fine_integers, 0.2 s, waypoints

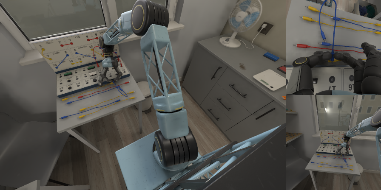R 659 89 37, -58 20 -79, 5 98 21, 4, tips 0 -17 159, 30 94 176, 0 11 160, -30 95 176. Base. Camera 6 170 692, 53 -27 -80, -46 -89 0
65906,8889,3748,223,-25031,-2813,393,0,-1672,15863,3034,9401,17599,0,1051,16049,-3034,9508,17637,0,0,0

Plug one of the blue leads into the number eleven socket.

65913,8898,3761,225,-25038,-2813,0,0,-789,15351,3034,9409,17592,0,-52,15444,-3034,9471,17654,12,0,-2
